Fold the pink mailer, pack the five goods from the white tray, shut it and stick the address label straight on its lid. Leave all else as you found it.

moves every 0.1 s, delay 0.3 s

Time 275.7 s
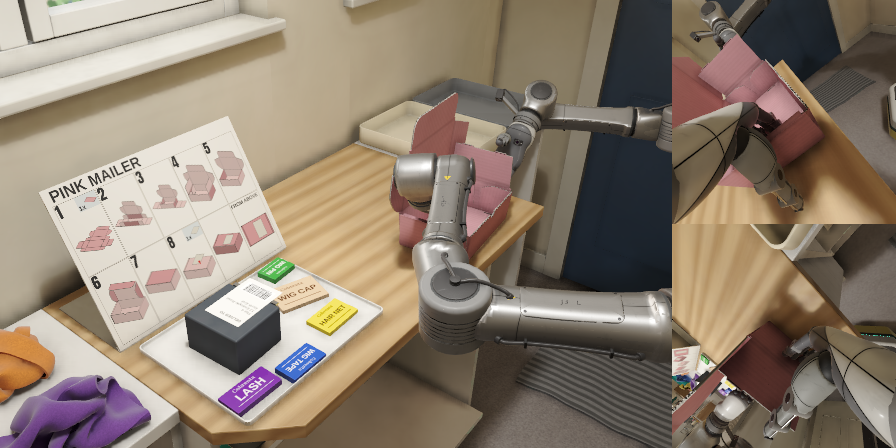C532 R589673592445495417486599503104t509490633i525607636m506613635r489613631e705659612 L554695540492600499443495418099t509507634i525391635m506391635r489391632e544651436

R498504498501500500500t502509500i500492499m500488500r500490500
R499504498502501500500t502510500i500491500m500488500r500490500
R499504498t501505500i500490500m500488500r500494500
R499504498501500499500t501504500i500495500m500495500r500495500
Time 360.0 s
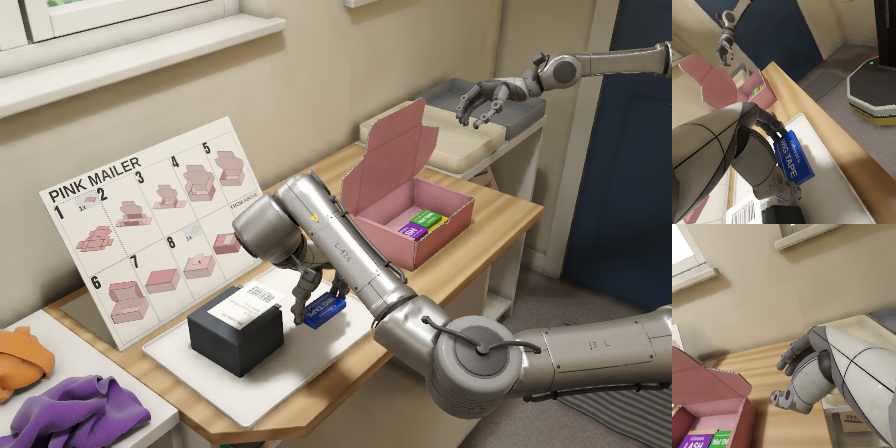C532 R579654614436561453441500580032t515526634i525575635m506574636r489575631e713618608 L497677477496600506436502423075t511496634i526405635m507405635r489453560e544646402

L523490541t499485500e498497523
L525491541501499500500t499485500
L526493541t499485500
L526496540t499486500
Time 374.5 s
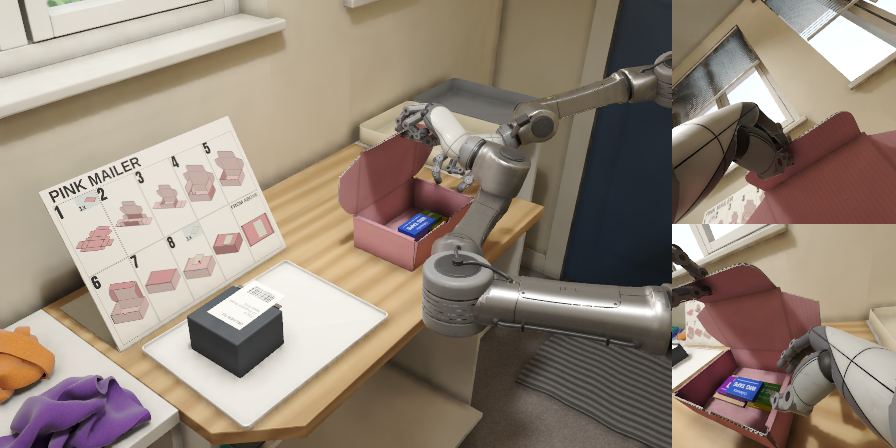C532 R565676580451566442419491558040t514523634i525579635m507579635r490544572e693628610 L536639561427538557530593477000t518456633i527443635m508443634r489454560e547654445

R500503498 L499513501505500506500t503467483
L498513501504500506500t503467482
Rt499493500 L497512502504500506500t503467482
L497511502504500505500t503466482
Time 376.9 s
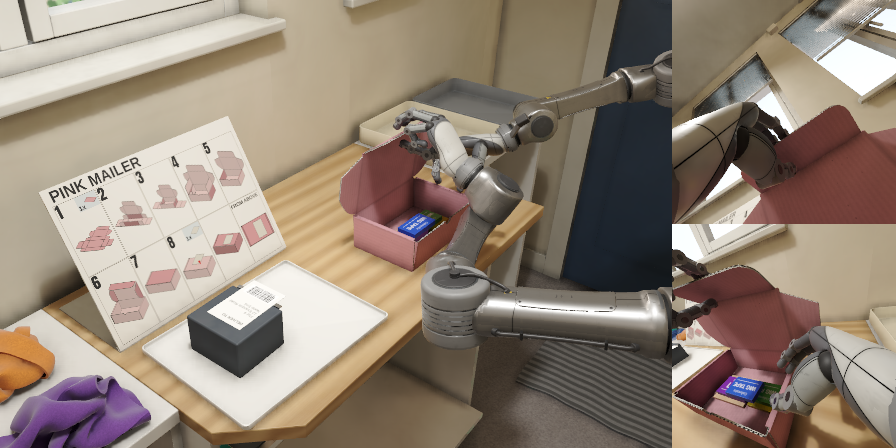C532 R565676580451566442419491558040t514523634i525579635m507579635r490544572e693627610 L538639560424524560519597486031t515472634i526425635m505425635r489457568e547658444

L511498464499502489500m501501500e494500474
L499500470501502486500
L490501477502503485500
R500501499 L486502482503503484500e497502475
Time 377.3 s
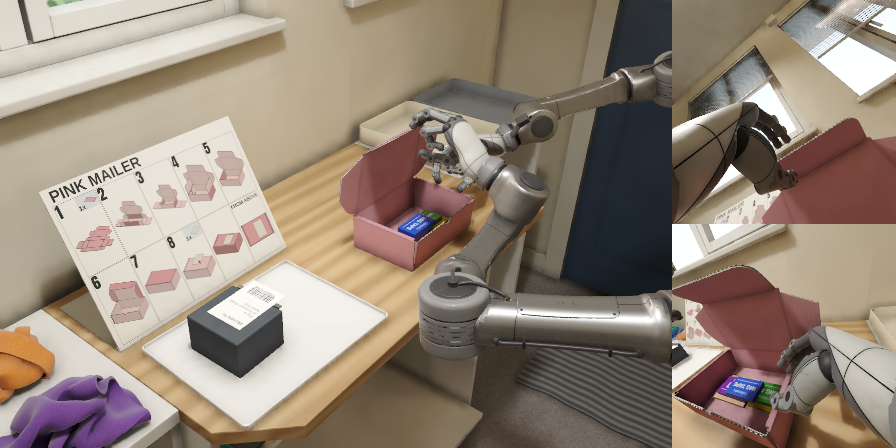C532 R565676580451566442419491558040t514523634i525579635m507579635r490544572e693628610 L545638547428534561529594482044t514479634i526420635m507419635r489457571e545657435

R501499499500500500500t499494500 L484502483503503484500
R501495499 L484502482503503484500
R502490500500501501500 L485501481503503484500
R503484502500503501500t500501500 L485502481503503484500e500500473
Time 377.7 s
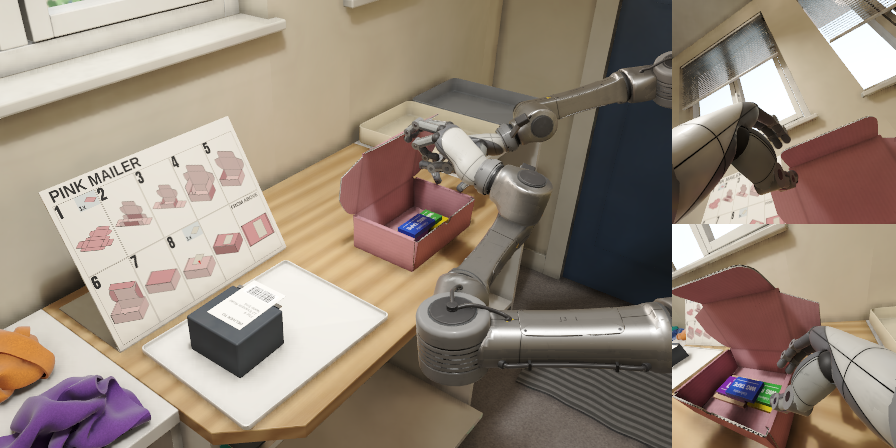C532 R565676580452566442419492558042t514521634i525579635m507579635r490544572e693628610 L540640539441547566550585484043t514479634i526420635m507420635r489457571e544658424

R505482504500504501500t501505500 L485502482503503485500
R507482507499507501500 L484502483503503485500
R510485511498510501500 L484502484503503484500
R511486512497511502500 L485502483504504484500e503497473
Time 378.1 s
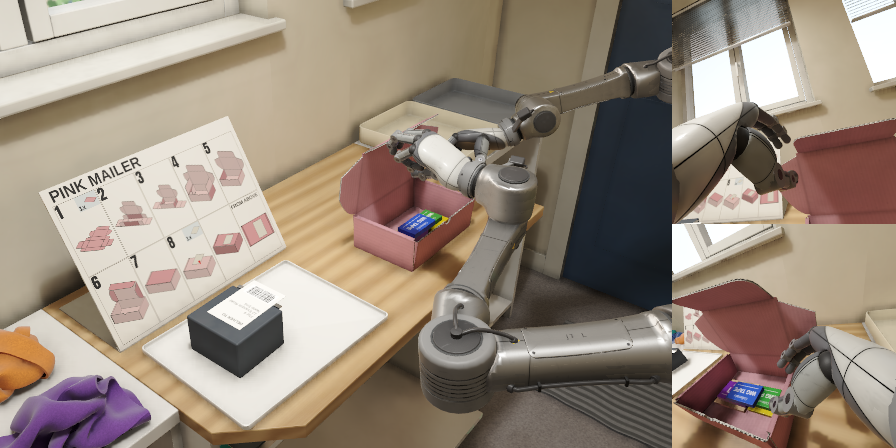C532 R566670582448564444422491562042t514521634i525579635m507579635r490544572e695623609 L533641531459557571570570485043t514479634i526420635m507420635r489457571e544658412

R512488512497512502500e507478493 L485502483504504484500
R511488513498512501500 L484502485503503485500
R510487515498512501500 L483503487502503485500
R510488515498512502500 L480504492502503484500
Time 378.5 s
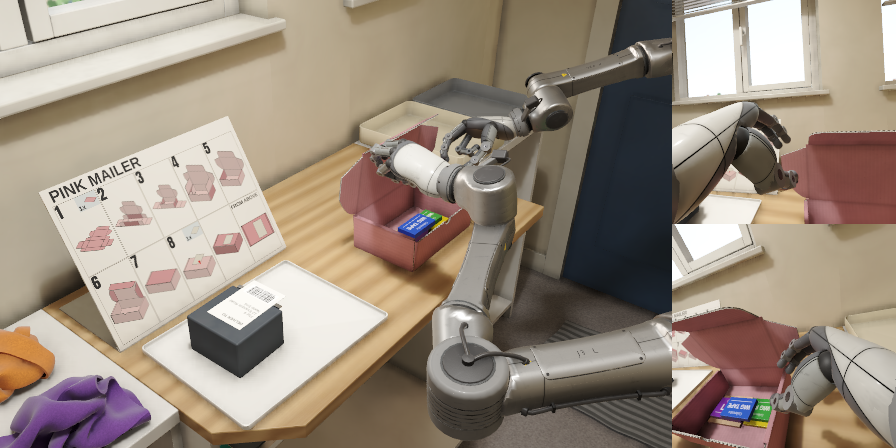C532 R570665587438560449432492573040t514522634i525579635m507579635r490544572e700610606 L528643525475560576582554484043t514479634i526420635m507420635r489457571e545657400

R508486514498512502500 L477504496503503484500
R503483515498512502500 L475504500503503484500
R498482514498511501500 L474504502502504484500
R494481513498509501500 L474503504502504485500
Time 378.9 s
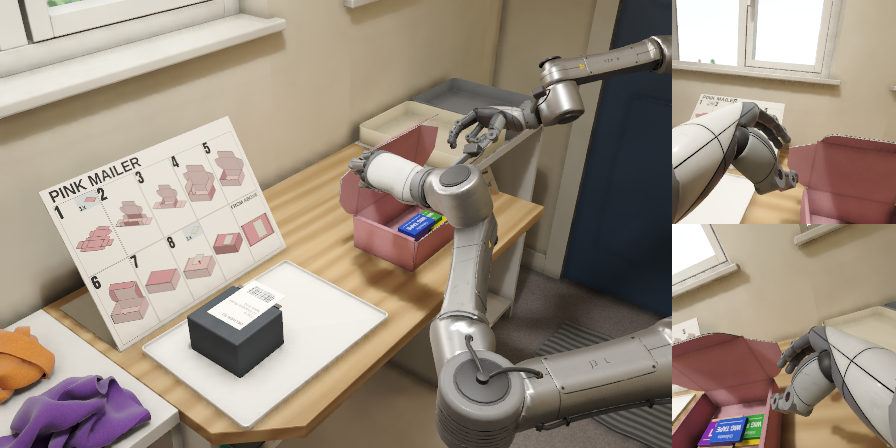C532 R573659595429557459447493584040t514522634i525579635m507579635r490544572e706612606 L520645522494561579592534481043t514479634i526420635m507420635r489457571e547655393

R491481512499508502500 L474504506502503485500
R488485508499507501500 L477504511502502488500e496493515
R487491506499505501500 L481505515501502492500
R489494503 L487505514500501495500
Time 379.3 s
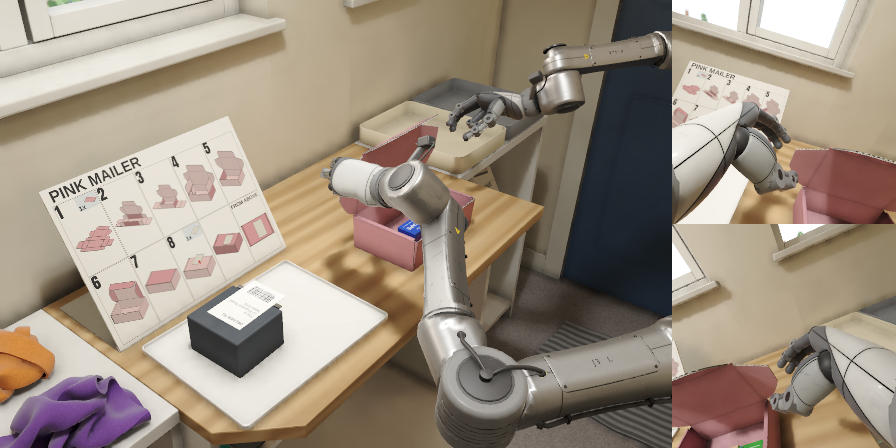C532 R570651602422554469460495592040t514522634i525579635m507579635r490544572e705611606 L508647524514556581597510476043t514479634i526420635m507420635r489457571e546652394

R493497501 L494505511
R497497500 L499501507
R500498499500501500500
hold
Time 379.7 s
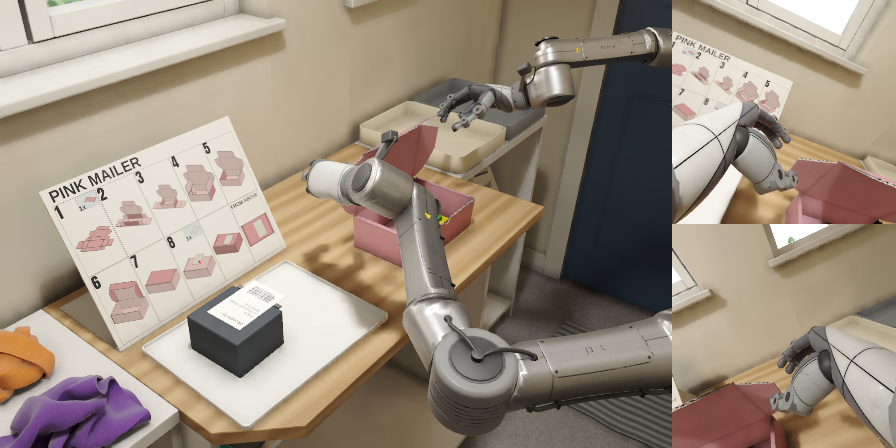C532 R566649603421553471463496593040t514522634i525579635m507579635r490544572e700610606 L503649529520555581597503474043t514479634i526420635m507420635r489457571e545651400

L501500499
hold
hold
R501500500
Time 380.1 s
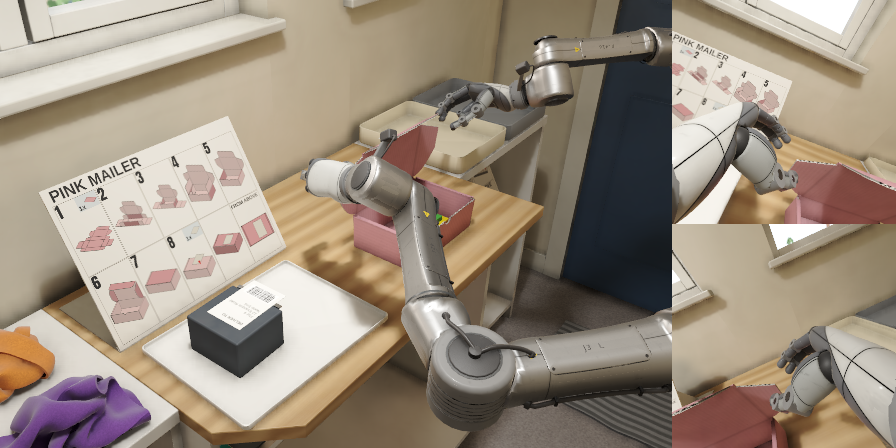C532 R565649603420553472464496593040t514522634i525579635m507579635r490544572e699610606 L503649530519555581597504475043t514479634i526420635m507420635r489457571e545651401

L501499500
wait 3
R499501498t501504500i500497500m500496500e496506499 L502500502t500497500i500504500m500503500
R497503497t501507500i500493500m500493500 L503502505t501494500i500507500m500506500
R494504496500501500500t502510500i500491500m500490500 L504505508500499500500t501491500i500510500m500509500
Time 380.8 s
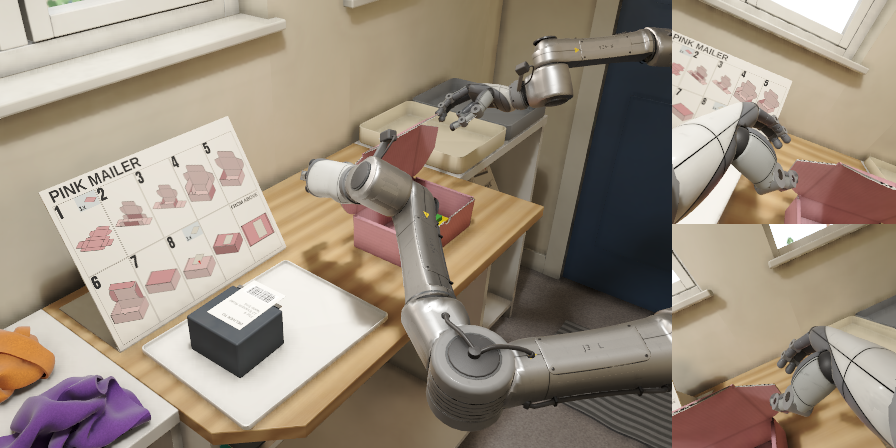C532 R565649603420553472464496593040t514522634i525579635m507579635r490544572e699610606 L503649530519555581597504475043t514479634i526420635m507420635r489457571e545652401

R492503495t501505500i500495500m500495500 L505504509t502490501i500505500m500510501
R491507495500501500500t501504500i500495500m500495500 L506507510500499500500t501492501i500505500m500504501
R490509495500502500500t500500499i500499500m500499500 L506509511501498500500t500498500i500504500m500504500
R491509495t501509498i499495499m500495498r500500498 L505508510t500500499i500501500
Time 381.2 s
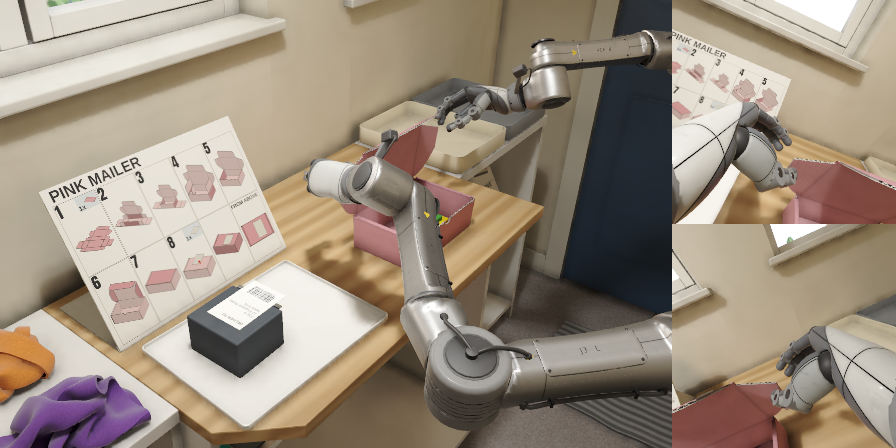C532 R563651602420553472464496593024t515531634i525571635m507570636r490544572e696612605 L504651533518555581597504476028t515472634i526428636m507427635r489457571e544654405

R492506494t500501500i500499500m500499500r500499500 L505507509t500495498i499502499m500505498
R494503495500501501500t500501500i500499500m500499500 L504504506500499500500t500499500i500501500m500501500
R497502497t500509497i500495498m500495498r500500498 L503502504t500499500m500501500
R499501498t500499500i501500500m500499500r500501500 L502500502t500493498i499505499m499504499r500500498
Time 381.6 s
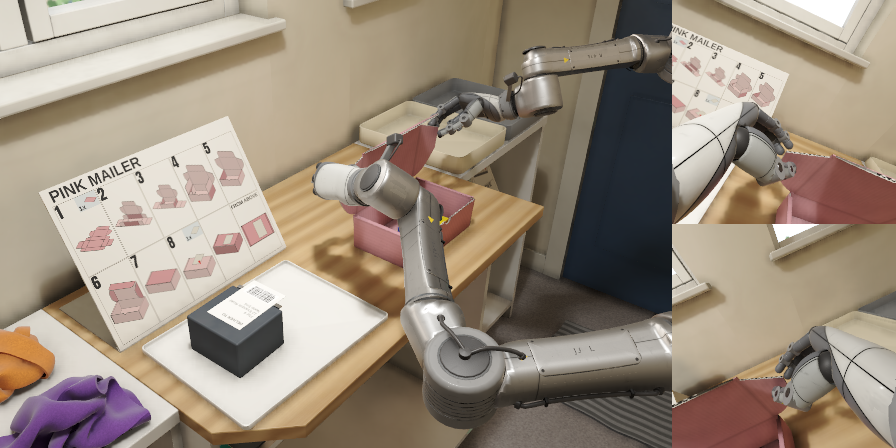C532 R559655600420554473466496594014t516536633i525567635m507566634r490544571e691614605 L506654538517554582597504477019t516467634i526432635m507433635r489457571e544658409

Rt500505499i500498500m500497499r500501499 Lt501484495i499509497m499508496r500500497
Rt500510497i499496499m500496498r500500497 Lt500502501i500499500m500498500r500500501
Rt499496502i500501501m500503501r500500501 Lm500495502
Rm500505502 Lt498509503
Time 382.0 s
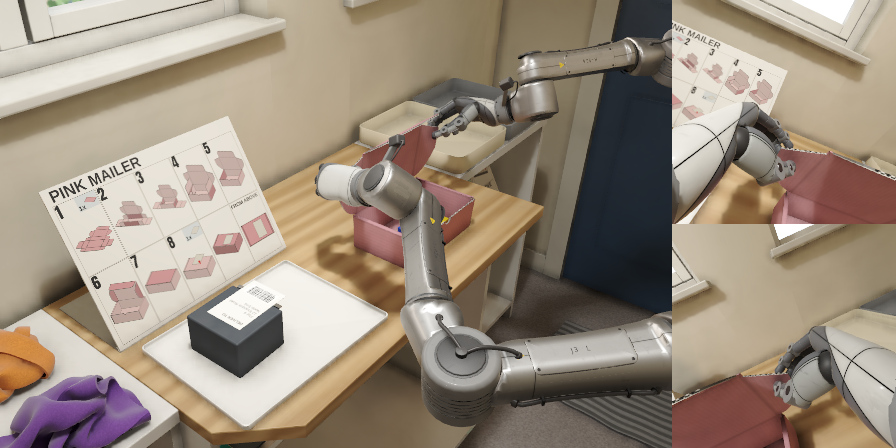C532 R557655600419553474467496594010t517538633i526565635m507564634r490544570e690614605 L507656540516554582598504478005t517459632i525438634m506437634r489457569e544659410

Rt498491502i501504501m500505502 L501499499t499503501
Rt499497500m500502500
Lm500501500
Rt500501500 Lt500498500
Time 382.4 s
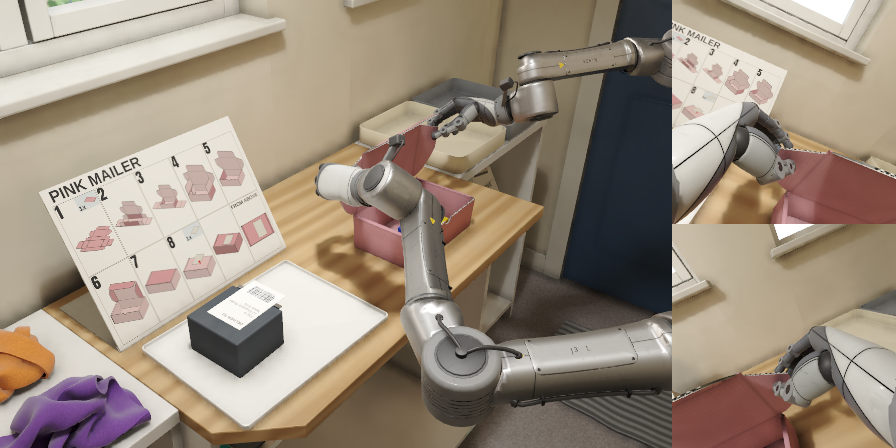C532 R557655600419553474467496594014t516536634i526566635m507566635r490544571e690614605 L507655540516554582598504478017t516466635i525434635m506433636r489457571e544659410

Rt501505500i500496500m500496500 L500499499t501495500i500503501m500504500
R502499499 L499499500t501494500i500504501m500506500
Rt501505500i500495500m500496500 L499499500t501495500i500505500m500506500
Rt501504500i500495500m500495500 Lt501495500i500507499m500506499
R501499499500502500500t501504500i500495500 L502499499500498500500t500500499i500507499m500501499
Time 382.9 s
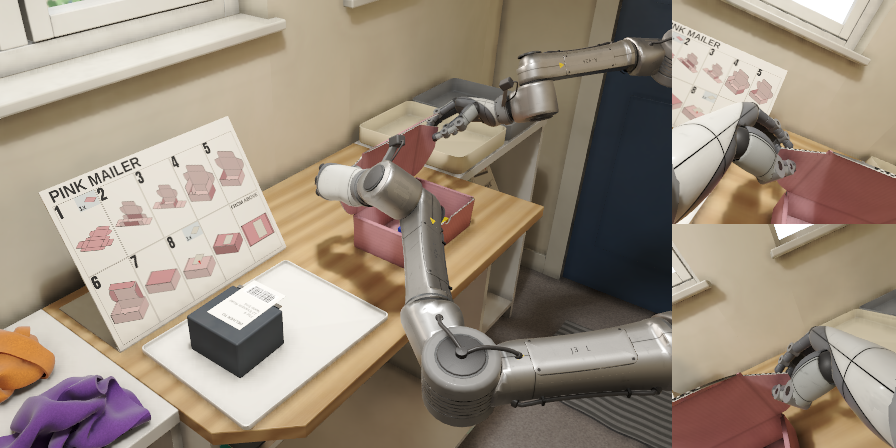C532 R557655600419553474467496594012t516537634i526564635m507565635r490544571e690614605 L506656540516554582598504478011t516463635i525435636m506435636r489457571e544659410

R500499498500504500500t501504500i500495500m500495500 L504500498500495500500t500500499i500506500
R501499497500507500500t501507498i499497499m500496499 L506500497500492500500t501490497i499503499m500506498
R502499496500510500500t502521491i497491496m499490494r500500497 L508500497501489500500t503475491i498508495m499513494r500500497
R503499494500511500500t504534482i496485492m498483490 L509500497501487499500t505463482i496514492m499520490
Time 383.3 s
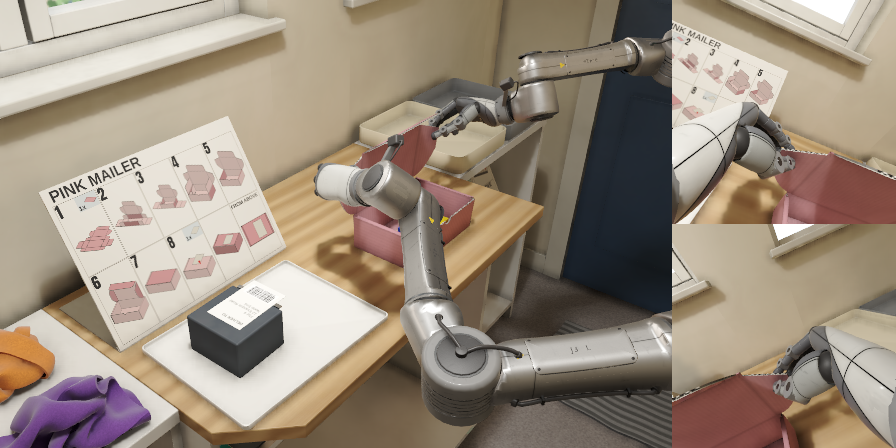C532 R558655600419553476469496595003t517541634i526558635m507561636r490544571e689614605 L506656540515554583598504480004t517461634i526443635m507439636r489457571e544660410

R503499493500512500500t504536480i496484492m498482489r500500497 L509500497501485499500t505462480i496516491m499521488r500500497e500506512
R503499493499514501500t504536480i496484492m501481489r500500497 L509500498500484500500t504464481m500521488r500500497
R503499493499515501500t504536481i497483492r500500497 L510500498500483499500t504464481r500500497
R503499493500515500500t504535481r500500497e476494493 L510500499501483499500t504464481r500500497
